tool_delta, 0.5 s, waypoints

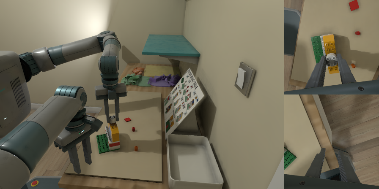R -197 486 440, 0 100 0, -55 0 -83, 36. L -130 460 686, 0 100 0, 95 0 32, 30. Base. Camera 1384, 1 44 90, 100 -2 0

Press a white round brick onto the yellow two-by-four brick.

R500500500 L499499519500500500470 B500500500
